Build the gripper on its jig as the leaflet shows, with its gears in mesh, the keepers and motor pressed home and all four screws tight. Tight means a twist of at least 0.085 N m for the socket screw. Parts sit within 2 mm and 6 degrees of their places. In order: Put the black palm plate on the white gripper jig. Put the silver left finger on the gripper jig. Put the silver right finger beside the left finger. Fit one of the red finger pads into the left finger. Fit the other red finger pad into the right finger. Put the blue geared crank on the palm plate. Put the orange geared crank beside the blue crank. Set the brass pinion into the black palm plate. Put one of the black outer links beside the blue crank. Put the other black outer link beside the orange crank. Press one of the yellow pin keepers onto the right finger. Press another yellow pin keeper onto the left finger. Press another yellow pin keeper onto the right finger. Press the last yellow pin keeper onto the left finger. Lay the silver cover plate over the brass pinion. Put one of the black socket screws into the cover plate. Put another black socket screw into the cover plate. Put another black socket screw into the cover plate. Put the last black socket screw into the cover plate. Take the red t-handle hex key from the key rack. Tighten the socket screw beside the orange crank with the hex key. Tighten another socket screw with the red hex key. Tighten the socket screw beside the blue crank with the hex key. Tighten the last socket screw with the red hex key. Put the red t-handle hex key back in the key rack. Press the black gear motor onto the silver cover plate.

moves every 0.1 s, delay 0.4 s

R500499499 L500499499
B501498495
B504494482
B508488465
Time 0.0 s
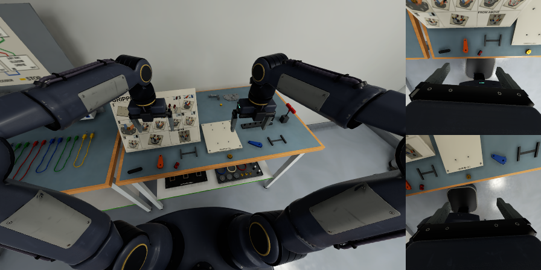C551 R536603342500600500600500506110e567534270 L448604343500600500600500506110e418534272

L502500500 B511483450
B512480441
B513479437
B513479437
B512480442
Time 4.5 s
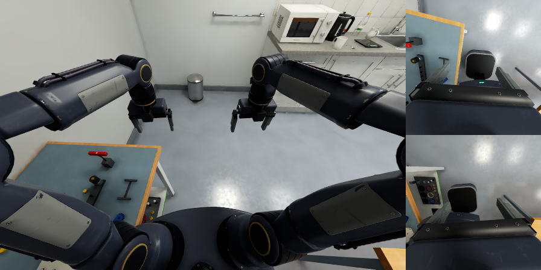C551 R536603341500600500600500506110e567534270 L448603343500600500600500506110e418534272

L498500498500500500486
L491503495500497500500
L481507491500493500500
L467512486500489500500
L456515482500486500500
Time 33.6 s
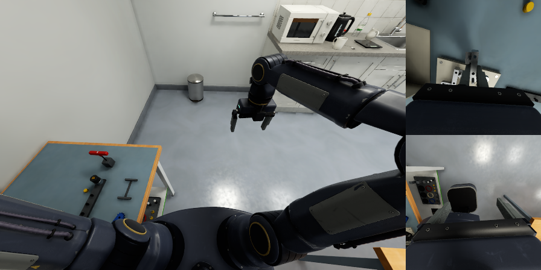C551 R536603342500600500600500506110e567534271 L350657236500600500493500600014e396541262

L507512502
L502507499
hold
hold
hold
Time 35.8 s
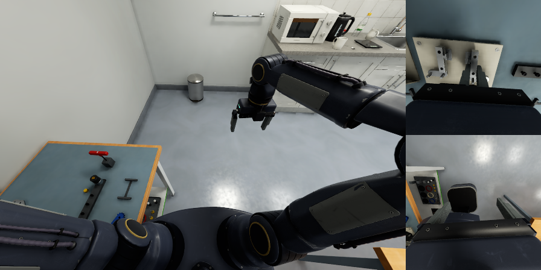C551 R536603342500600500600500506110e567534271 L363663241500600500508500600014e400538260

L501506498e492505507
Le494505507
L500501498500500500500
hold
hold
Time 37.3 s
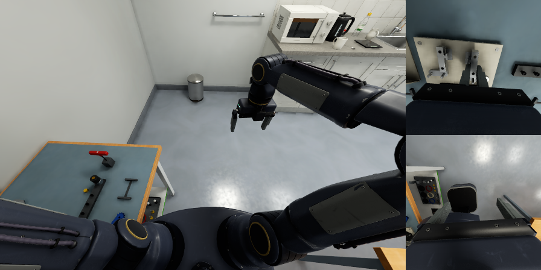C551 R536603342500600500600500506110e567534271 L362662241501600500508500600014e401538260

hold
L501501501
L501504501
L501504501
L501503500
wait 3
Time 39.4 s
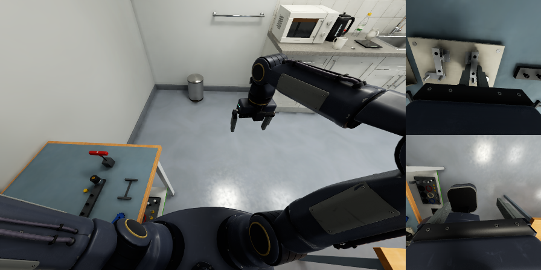C551 R536603342500600500600500506110e567534271 L363665241501600500508500600024e397540262

R501498499 L500498500
R501492499e500492500 L500492500e500492500
R500484499e500483500 L500484499e500484500
R500477500e500479500 L500477499e502478499
R501475499e500480500 L501474500e505476498
R501477499e500480500 L501476500e504477498
R501478499e500479500 L501478499e502478499
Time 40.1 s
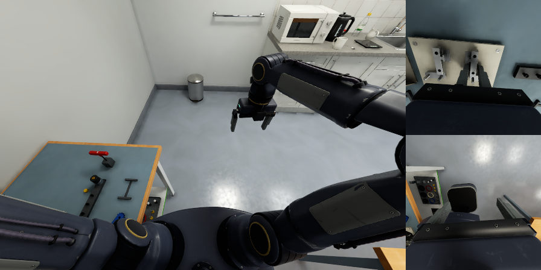C551 R536602342500600500600500506110e567533271 L363665241501600500507500600022e398539262

R500479499e500480500 L500479499e500479500
R501479499e500479500 L500479499e500479500
R501481499e500480500 L501480499e499480501
R501483499e500479501 L501483499e496482503
R501490499e500483501 L501490500e493487504
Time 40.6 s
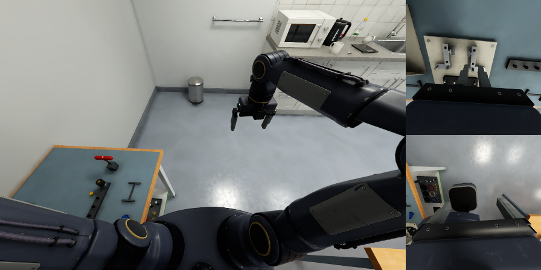C551 R536601342500600500600500506110e567533271 L363664242501600500507500600022e399538261

hold
hold
R501499500 L500499499
hold
hold
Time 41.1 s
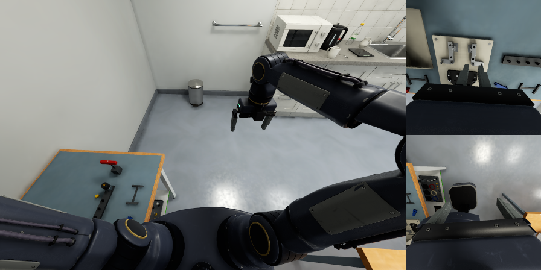C551 R536603342500600500600500506110e567534271 L363666242501600500508500600022e397541262

L497492499500497500520
L492485498501493500500
L481486497503485498500
L470491496504477496500
L458496495505468495500
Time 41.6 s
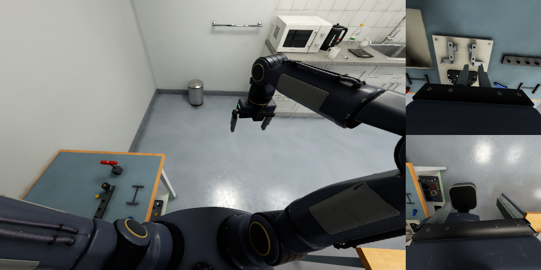C551 R536603342500600500600500506110e567534271 L363665241501600500507500600022e398540262

L452499494506463494500
L454500494506464493500
L457500495505467492500
L462500495504471493500
L467501495503475493500
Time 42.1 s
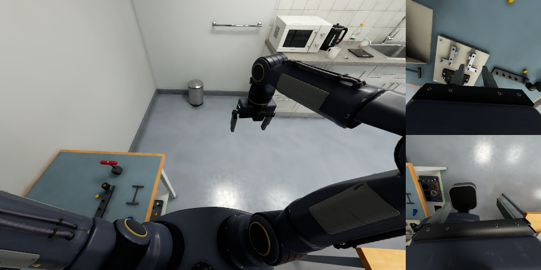C551 R536603342500600500600500506110e567534271 L347660240506600508465495594042e386549268

L476505496502481495500
L482510497502486496500
L490511499501492498500
L496510499500496499500
L500505499
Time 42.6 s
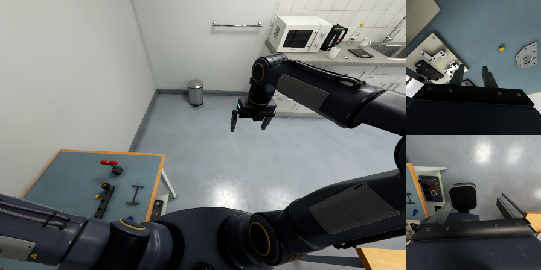C551 R536603342500600500600500506110e567534271 L326661238513597520421498561042e371567268

hold
hold
hold
hold
L501498499
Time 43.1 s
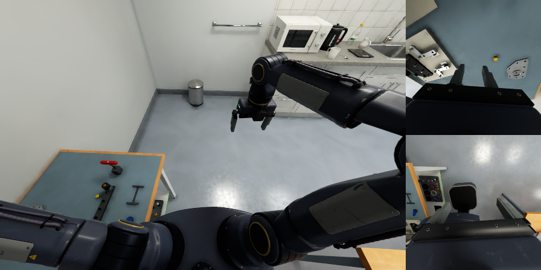C551 R536603342500600500600500506110e567534271 L322666238514596522414501552042e367572267

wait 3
B498500499
B490501497
B479503495
B467504493
B459505491
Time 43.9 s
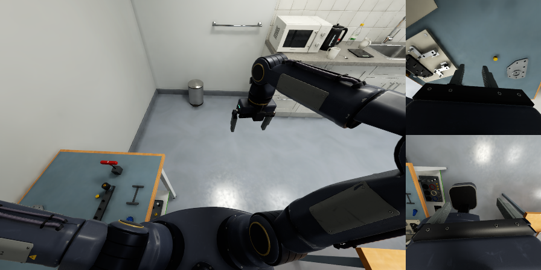C551 R536603342500600500600500506110e567534271 L321666238514596522415500552042e367572267

B451506489
R501500500 L501499501 B444507487
B438508486
B434509485
B434509485
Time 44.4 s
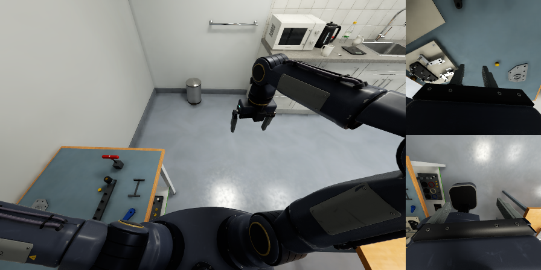C551 R536603342500600500600500506110e567534267 L321666237514596522415500552042e367572265

B435509485
B439508486
B442508486
B448507488
B456505490
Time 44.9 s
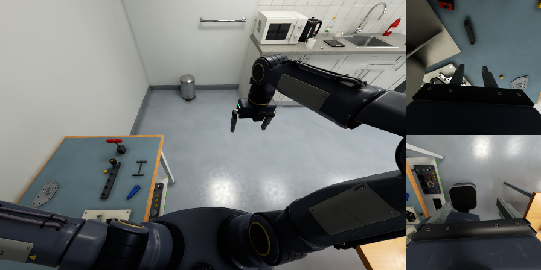C551 R536603342500600500600500506110e567534268 L321666238514596522415500552042e367572265

B466504492
B478503495
B489501497
hold
hold
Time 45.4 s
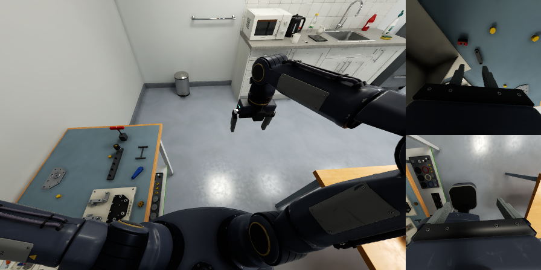C550 R536603342500600500600500506110e567534270 L322666238514596523415500552042e367572267

hold
hold
hold
hold
L502499499
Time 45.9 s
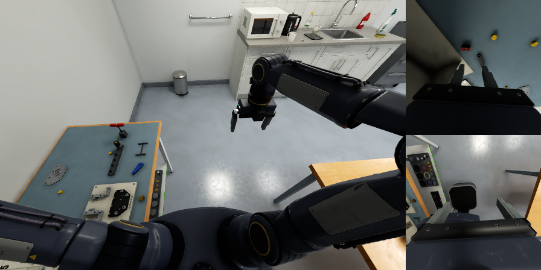C551 R536603342500600500600500506110e567534270 L321666238514597522415500552042e367572267

L507502494
L512507489
L513520488
L510531491501500500500
L507533494
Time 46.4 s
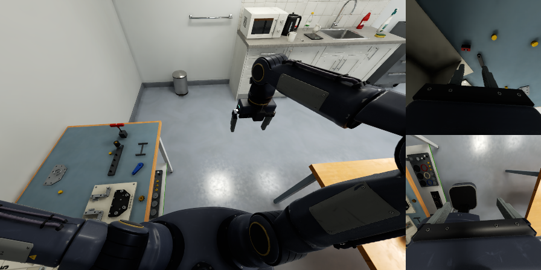C551 R536603342500600500600500506110e567534271 L322666237514597522415500552042e367571267

L504529497
L502521499
L501512500
L501505499
L501501499
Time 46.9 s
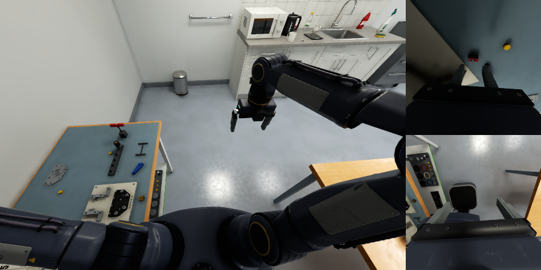C551 R536603342500600500600500506110e567534271 L327681233514596523414500552042e363579264

hold
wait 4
L501507499
L501514499
L501514499
L501511500
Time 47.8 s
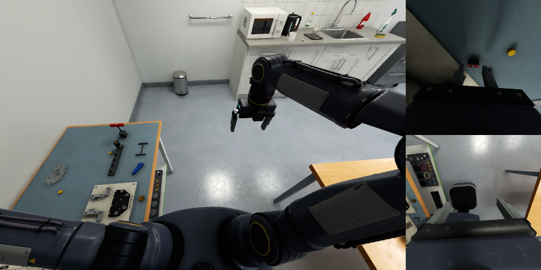C551 R536603342500600500600500506110e567534271 L327685233514596523415500552042e362581264

L501507500
hold
hold
L501498499500499500460
L501499499500499500460
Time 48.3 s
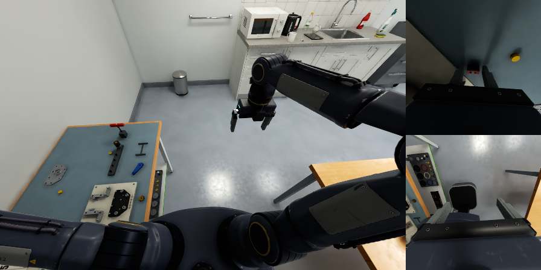C551 R536603342500600500600500506110e567534271 L327691233514596523415500552042e360585263

L501499500500500500460
L501499500
L501499500500500501468
hold
L501499499500500500500
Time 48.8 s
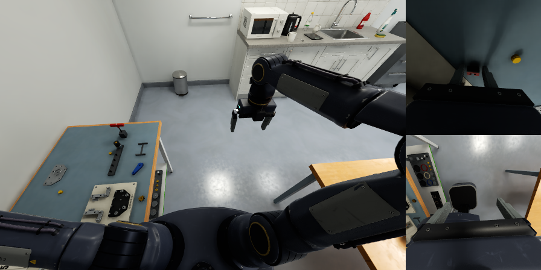C551 R536603342500600500600500506110e567534271 L327691233514596523414500551032e360585263

L501499499
hold
hold
hold
hold
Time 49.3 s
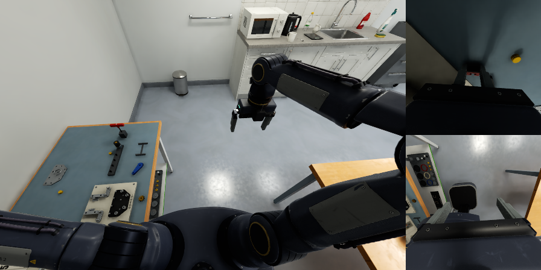C551 R536603342500600500600500506110e567534271 L327691233514596523414500551030e360585263

L499491504499502501500
L497484510497505503500
L494482523493510505500e512482529
L490483535489514507500
L486482545485519508500
L483479552483523508500
L487479553483527506500
L493481552484532504500
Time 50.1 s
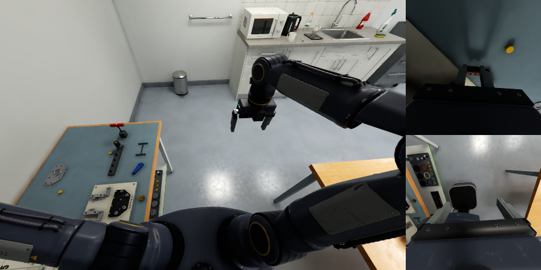C551 R536603342500600500600500506110e567534271 L324685240510598515420499560030e366578274

L507487546486539501500
L520494536489545496500
L531499529493549492500e526484514
L537502523495549489500
L540504521495550488500
